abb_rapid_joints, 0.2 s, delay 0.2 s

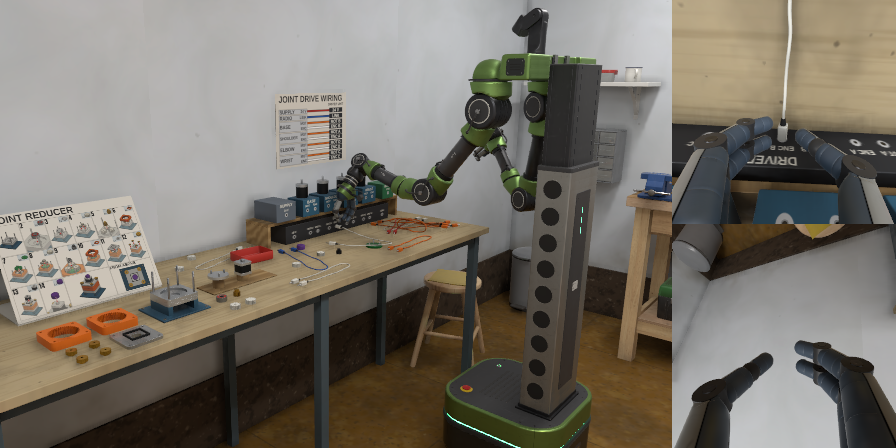R joints 23 3 138 -46 -80 -98, 492 -495 1092, 69 -41 -59, 34 91 -23, 23, tips 0 -20 145, 12 20 146, -12 20 146. L joints -2 31 76 -40 -95 -95, 691 268 884, 18 -1 -98, 4 100 0, 24, tips 0 21 145, 12 -20 146, -12 -20 146. Torso joints 599. Base. Camera -911 2062 1443, 66 -72 -24, -74 -67 0
T_ROB_R: MoveAbsJ [23.1,2.7,138.0,-45.6,-80.1,-97.5], vmax, fine, tool0;
T_ROB_R: g_MoveTo 23.3;
T_ROB_R: Set_thumb [0.0,-20.4,145.2];
T_ROB_R: Set_index [11.5,19.9,146.3];
T_ROB_R: Set_middle [-11.5,19.9,146.3];
T_ROB_L: MoveAbsJ [-2.1,31.2,76.1,-40.0,-94.9,-94.5], vmax, fine, tool0;
T_ROB_L: g_MoveTo 24.2;
T_ROB_L: Set_thumb [0.0,21.0,145.4];
T_ROB_L: Set_index [11.5,-20.3,146.5];
T_ROB_L: Set_middle [-11.5,-20.4,146.4];
Set_torso [599.1];
Set_base [0.0,0.0,0.0];

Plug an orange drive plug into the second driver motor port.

T_ROB_R: MoveAbsJ [23.1,2.8,137.9,-45.6,-80.1,-97.5], vmax, fine, tool0;
T_ROB_R: g_MoveTo 23.4;
T_ROB_R: Set_thumb [0.0,-20.7,145.3];
T_ROB_R: Set_index [11.5,20.2,146.4];
T_ROB_R: Set_middle [-11.5,20.2,146.4];
T_ROB_L: MoveAbsJ [-3.6,18.0,106.7,-40.3,-98.3,-92.3], vmax, fine, tool0;
T_ROB_L: g_MoveTo 24.5;
T_ROB_L: Set_thumb [0.0,20.9,145.4];
T_ROB_L: Set_index [11.5,-20.7,146.7];
T_ROB_L: Set_middle [-11.5,-20.5,146.4];
Set_base [0.1,0.0,0.0];
